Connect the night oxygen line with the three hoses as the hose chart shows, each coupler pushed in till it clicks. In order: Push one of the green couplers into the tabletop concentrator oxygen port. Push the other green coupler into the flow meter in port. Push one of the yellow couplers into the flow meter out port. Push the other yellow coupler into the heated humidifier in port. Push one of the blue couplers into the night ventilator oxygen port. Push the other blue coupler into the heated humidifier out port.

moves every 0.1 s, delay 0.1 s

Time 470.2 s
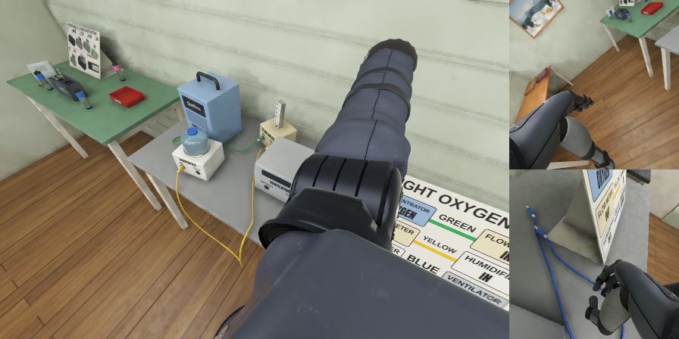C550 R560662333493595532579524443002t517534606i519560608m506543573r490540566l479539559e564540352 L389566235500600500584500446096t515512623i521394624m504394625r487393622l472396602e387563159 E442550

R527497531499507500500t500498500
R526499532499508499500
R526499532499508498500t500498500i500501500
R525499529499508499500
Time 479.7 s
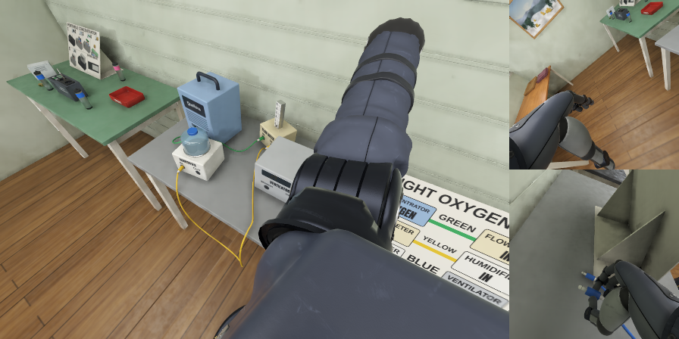C550 R595659365509596528561517423003t518534606i518558608m506545563r489543556l478542550e562534352 L389566235500600500584500446096t515512623i521394624m504394625r487393622l472396602e387563159 E442550

R473495483502493503500t501506497i502493496
R474496481502493502500i501493497
R476497480502493502500t501505498i501494497
R477499479501494502500
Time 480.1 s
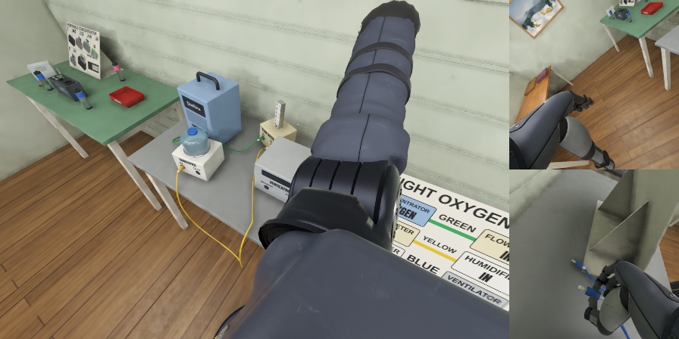C550 R583657358502595532568522430003t518534606i519558608m506545563r489543556l478542550e557528353 L389566235500600500584500446096t515512623i521394624m504394625r487393622l472396602e387563159 E442550

R478499479501495501500t500505498
R478500479501496500500
R478500477500496500500
R478499476500496500500
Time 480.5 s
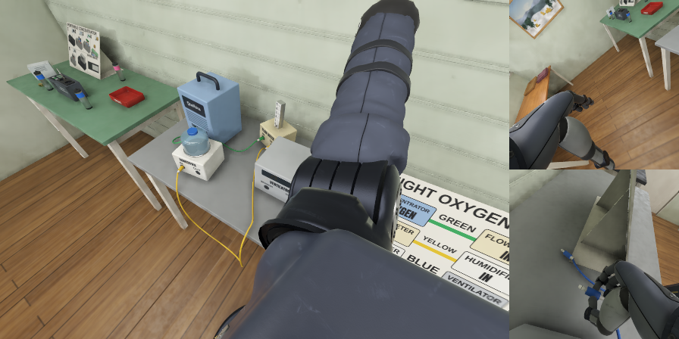C550 R573656349498594534573524436003t518534606i518558608m506545563r489543556l478542550e557528353 L389566235500600500584500446096t515512623i521394624m504394625r487393622l472396602e387563159 E442550

R479498476500497500500
R483499480500498500500
R489500486500498500500
R495501493
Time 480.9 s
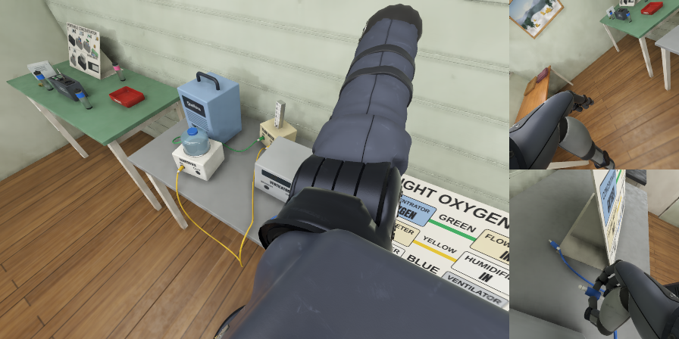C550 R565656340497594533576524440003t518534606i518558608m506545563r489543556l478542550e559530353 L389566235500600500584500446096t515512623i521394624m504394625r487393622l472396602e387563159 E442550

hold
hold
hold
hold
